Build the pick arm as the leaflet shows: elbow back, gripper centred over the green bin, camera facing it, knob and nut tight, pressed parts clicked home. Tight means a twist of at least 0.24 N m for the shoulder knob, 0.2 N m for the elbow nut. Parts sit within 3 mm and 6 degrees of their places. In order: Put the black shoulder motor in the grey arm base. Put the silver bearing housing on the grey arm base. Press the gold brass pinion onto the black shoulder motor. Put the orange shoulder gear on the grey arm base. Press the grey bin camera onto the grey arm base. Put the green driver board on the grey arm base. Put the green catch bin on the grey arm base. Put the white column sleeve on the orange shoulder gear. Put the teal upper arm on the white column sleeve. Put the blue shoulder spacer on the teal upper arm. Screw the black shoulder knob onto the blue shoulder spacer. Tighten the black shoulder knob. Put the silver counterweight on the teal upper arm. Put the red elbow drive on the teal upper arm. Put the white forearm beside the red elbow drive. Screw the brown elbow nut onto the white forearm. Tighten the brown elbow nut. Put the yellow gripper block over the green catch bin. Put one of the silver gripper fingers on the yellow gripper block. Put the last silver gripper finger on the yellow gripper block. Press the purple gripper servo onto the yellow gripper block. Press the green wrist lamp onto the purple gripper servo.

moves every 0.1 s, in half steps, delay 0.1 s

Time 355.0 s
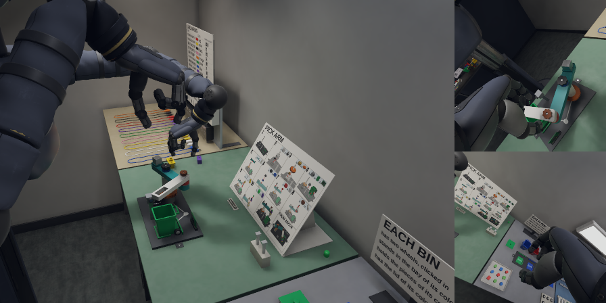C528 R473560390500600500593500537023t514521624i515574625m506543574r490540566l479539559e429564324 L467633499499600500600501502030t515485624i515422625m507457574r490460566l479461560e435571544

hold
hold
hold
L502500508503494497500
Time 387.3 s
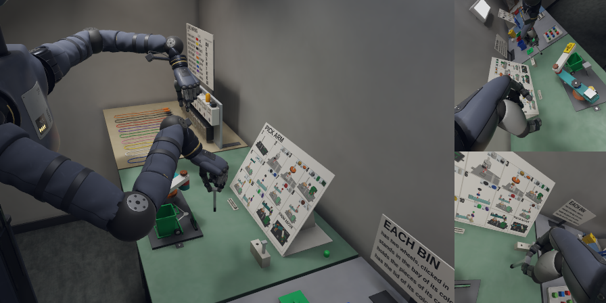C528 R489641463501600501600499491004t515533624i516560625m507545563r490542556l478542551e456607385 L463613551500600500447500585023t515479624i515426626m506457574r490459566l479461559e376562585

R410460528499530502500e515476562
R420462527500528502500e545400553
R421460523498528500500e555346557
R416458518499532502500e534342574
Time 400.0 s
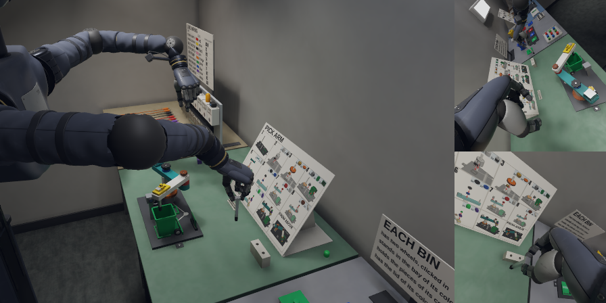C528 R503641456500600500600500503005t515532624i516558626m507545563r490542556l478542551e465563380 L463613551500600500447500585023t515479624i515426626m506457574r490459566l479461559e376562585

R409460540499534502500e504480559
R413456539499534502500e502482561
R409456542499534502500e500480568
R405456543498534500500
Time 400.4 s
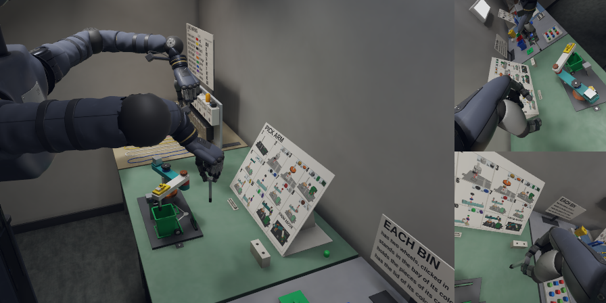C528 R486632464500600501598500481005t516532625i516558626m507545563r490543556l478542551e466558393 L463613551500600500448500585023t515479624i515426626m506457574r490459566l479461559e376562585

R403456543498534500500
R406458545500534502500e487486583
R404468545500534502500e480490591
R407484541499532502500e480512587
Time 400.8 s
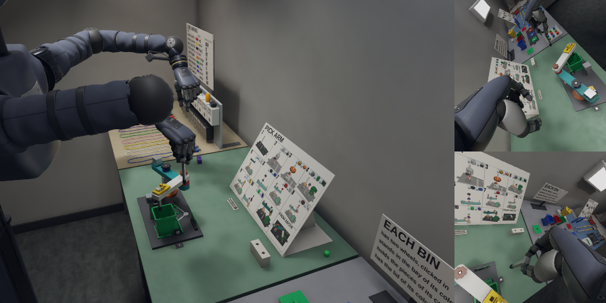C528 R463622474500600501589500454005t516532625i516558626m507545563r490543556l478542551e463555412 L463613551500600500448500585023t515479624i515426626m506457574r490459566l479461559e376562585

R433514528499522502500e489544558
R466538514499510502500e497558530
R489532505500504502500e499540513
Re500516502
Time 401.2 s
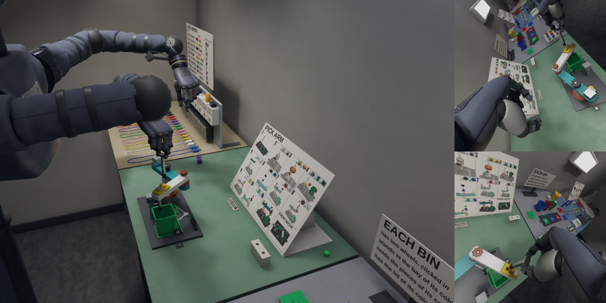C528 R454627479500600500583500445005t516532625i516558626m507545563r490543556l478542551e462564420 L463613551500600500447500585023t515479624i515426626m506457574r490459566l479461559e376563585

hold
hold
hold
hold
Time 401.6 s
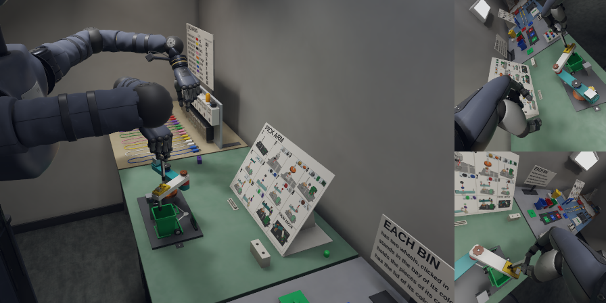C528 R453627479499600500583501445005t516532625i516558626m507545563r490543556l478542551e462565420 L463613551500600500447500585023t515479624i515426626m506457574r490459566l479461559e376562585

R503508497498502499500
R503516493498504499500
R501520496
R500518498500502500500e502524500
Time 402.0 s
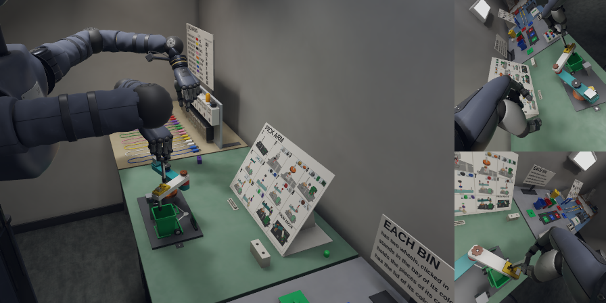C528 R454629478500600499582500443005t516532625i516558626m507545563r490543556l478542551e462566420 L463613551500600500447500585023t515479624i515426626m506457574r490459566l479461559e376562585

R500512498e499522502
R500504498
hold
hold
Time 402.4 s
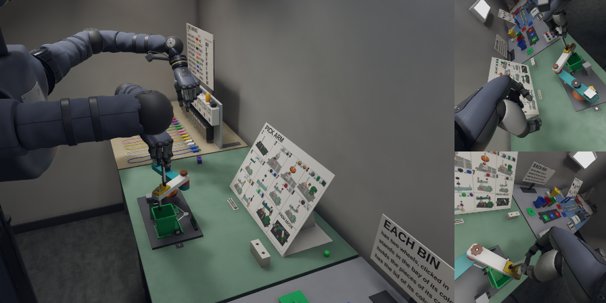C528 R454632478500600499582500443005t516532625i516558626m507545563r490543556l478542551e462569420 L463613551500600500448500585023t515479624i515426626m506457574r490459566l479461559e376563585

hold
R500502500
R500504500
R500504500
R498504500
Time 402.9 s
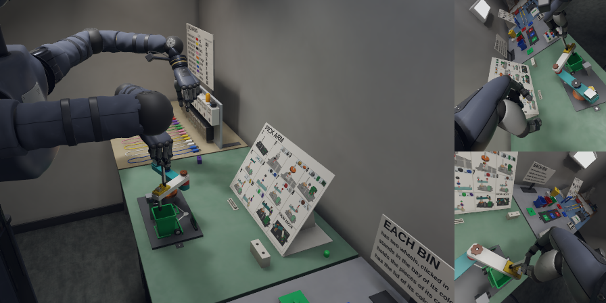C528 R454632478500600499582500443005t516532625i516558626m507545563r490543556l478542551e462569420 L463613551500600500447500585023t515479624i515426626m506457574r490459566l479461559e376563585

R498506500
R500506498e501518496
Rt503510497
hold
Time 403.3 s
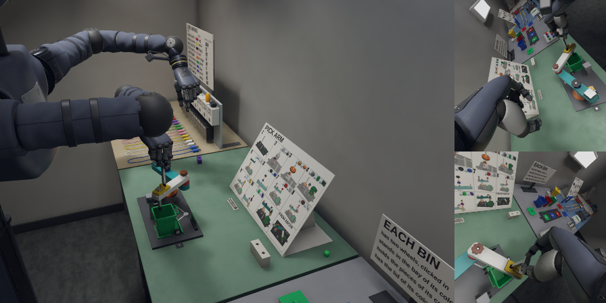C528 R454633478500600499582500443005t516532625i516558626m507545563r490543556l478542551e462572420 L463613551500600500447500585023t515479624i515426626m506457574r490459566l479461559e376562585

R500500500
hold
R500502500t500510497
R499516502500494498500e500520498
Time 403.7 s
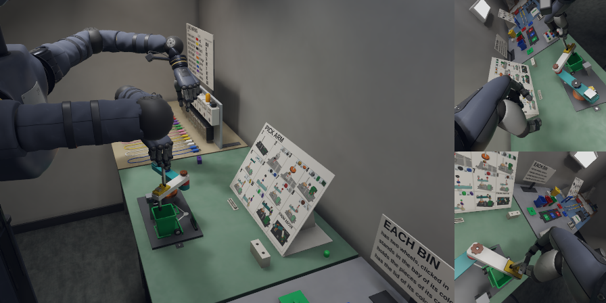C528 R454633478500600499582500443004t517532625i516558626m507545563r490543556l478542551e462572420 L463613551500600500447500585023t515479624i515426626m506457574r490459566l479461559e376562585

R499532504500488498500e498538499
R499540502501490498500e497550495
R498540500e495550495
R498538499e493542497
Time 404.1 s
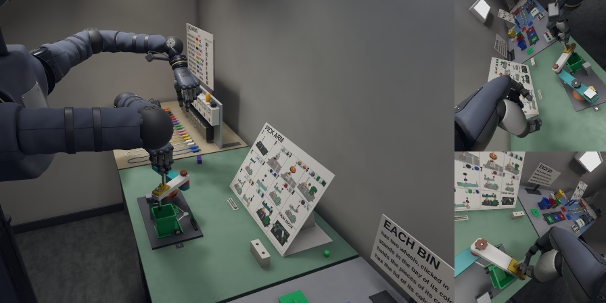C528 R453640478501600500585499448004t517532625i516558626m507545563r490543556l478542551e461582419 L463613551500600500448500585023t515479624i515426626m506457574r490459566l479461559e376562585

R498538499500500500500e493542496
R498538500e491544496
R500536500e491540496
R500522500e493526497
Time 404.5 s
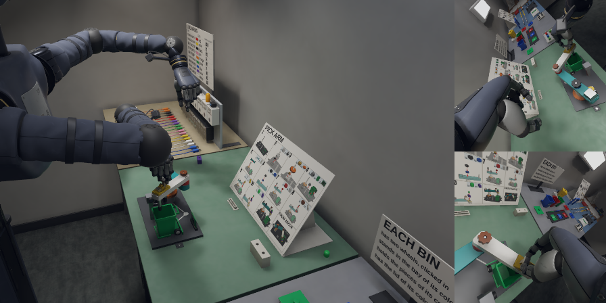C528 R453649478501600499585499448004t516532625i516559626m507545563r490543556l478542551e459591418 L463613551500600500447500585023t515479624i515426626m506457574r490459566l479461559e376562585

hold
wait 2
Rt500505499i500495499
Rt500499500i500499500
Rt500498500i500501500
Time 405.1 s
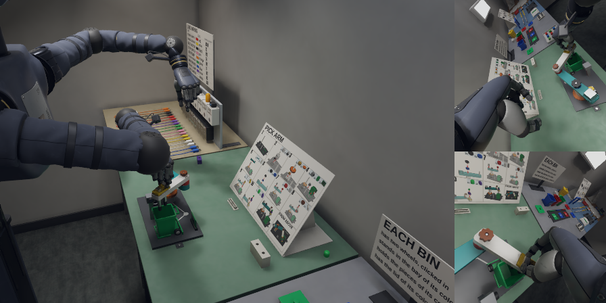C528 R453650478501600499585499448005t516532625i516559626m507545563r490543556l478542551e459592418 L463613551500600500447500585023t515479624i515426626m506457574r490459566l479461559e376562585

Rt500497500i500503500
Rt500497500i500504500
Rt500494500i499510499m500500502r500499502l500499501
Rt500497500m500499505r500498506l500498505
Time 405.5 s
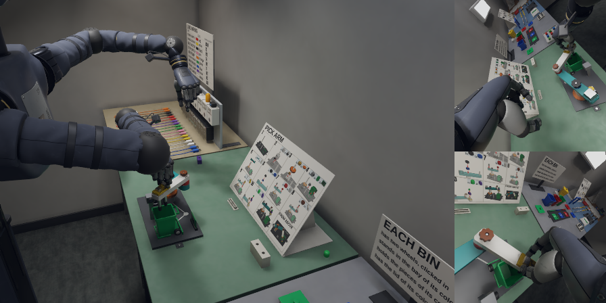C528 R453650478501600499585499448010t516529625i516561626m507545563r490543556l478542551e459592418 L463613551500600500447500585023t515479624i515426626m506457574r490459566l479461559e376562585

Rt499498500i499507499m500499504r500499504l500499504
Ri499501500m500499507r500497504l501498504
Ri500498500m500501504r500499505l501499504
R500486498m500501504l501499504e504484501 L501494506498496500500
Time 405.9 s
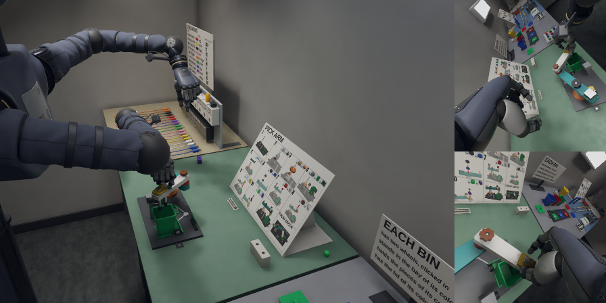C528 R453651478501600499585499448016t515526625i515570625m507543570r490540561l478539555e459592418 L463613551500600500447500585023t515479624i515426626m506457574r490459566l479461559e376562585

R501460498500498500500m500500502l500501503e511458502 L504488516498490500500
R505442486500488500500m500499503r500500502l500500501e519442485 L506498527496480501500
R507440470500476500500m500500502r500500501l500500501e526424463 L508526541496472501500
R510446455500466500500e526408446 L508552550495466503500
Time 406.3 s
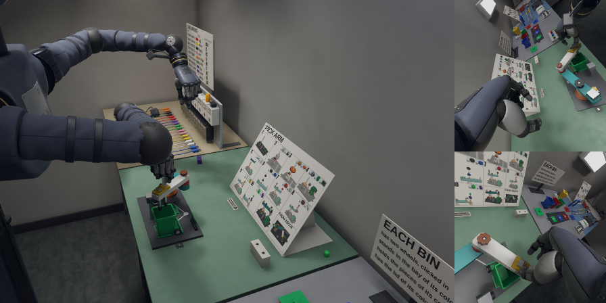C528 R454642476501600500589499453015t515526625i515568625m507543573r490540565l478539559e463580415 L464613556499600497438501579023t515479624i515426626m506457574r490459566l479461559e374563585

R513452450498462500500e522406437 L510566551495464503500
R515456449499462502500e515424425 L510572551494464501500
R517460449499462502500e509446416 L506574550494462501500
R515462449500462500500e505458406 L506574550494462501500
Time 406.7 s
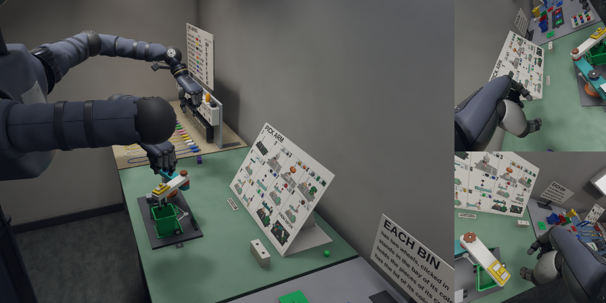C528 R457631465501600500598499480015t515526625i515568625m507544574r490540566l478539560e466563398 L466628567498600492419503559023t515479624i515426626m506457574r490459566l479461559e372567586

R513462450500462500500e496462406 L508576550494464501500
R511460450500462502500e489464400 L510576549494464501500
R511456450500462502500e481472394 L512574551497462503500
R513454450500462500500e474484389 L512572551497462503500
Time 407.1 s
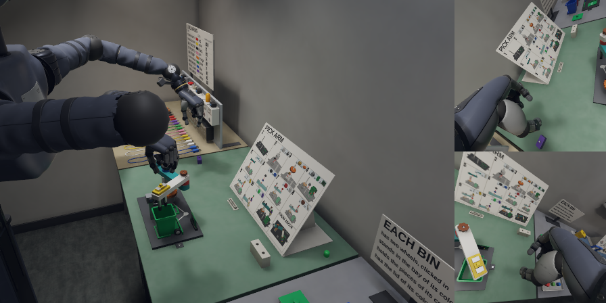C528 R459623455501600500600499510015t515526625i515568625m507544574r490540566l478539560e464555376 L468645578499599487406503534023t515479624i515426626m506457574r490459566l479461559e375570585

R515456451500462500500 L509576547494464501500
R515456449500462500500 L509578547494464501500
R514456447500462500500 L510580549494462501500
R512458448498462500500 L511582547496464501500
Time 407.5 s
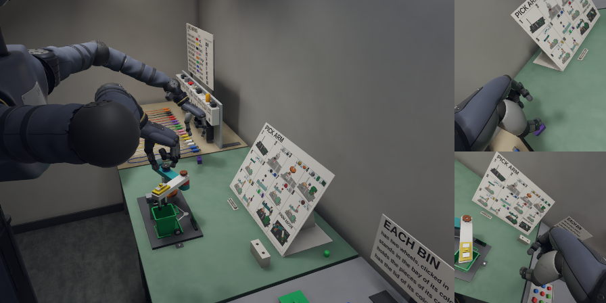C528 R463612442501600500591499541015t515526625i515568625m507544574r490540566l478539560e454553352 L471664590501598482400502503023t515479624i515426626m506457574r490459566l479461559e381577584

R511458452500462500500 L510586543497466503500
R511460452500460502500 L508580535497474503500e526564479
R513460450499460502500 L501568522498484500500e512564481
R512458448500462500500 L496546511500492500500e503544487
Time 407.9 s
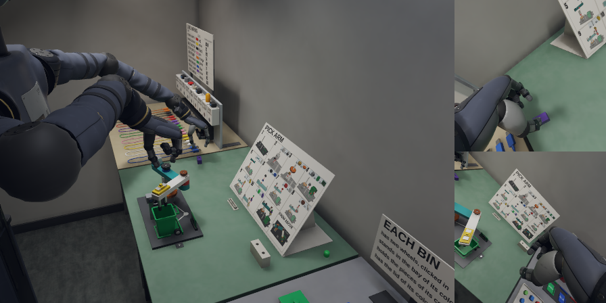C528 R465603431500600500575500566015t515526625i515568625m507544574r490540566l478539560e440554334 L472681598503598479401499483023t515479624i515426626m506457574r490459566l479461559e386590580

R511456450500462500500 L499518502
R513456450500462500500
R513458452500460500500
R511458452498460500500
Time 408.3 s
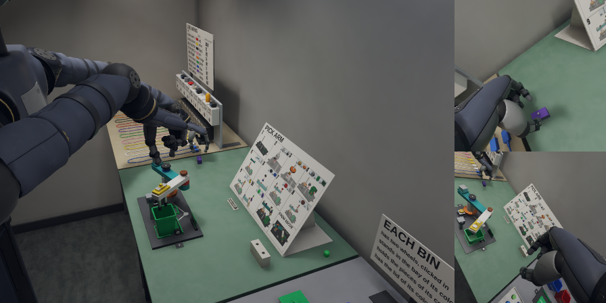C528 R467594422500600501556499583015t515526625i515568625m507544574r490540566l478539560e429556325 L472683598504598480402500482023t515479624i515426626m506457574r490459566l479461559e387592579

R511460452498462500500
R511470458500468500500
R511488467500474500500
R507500478498484500500 L500500500
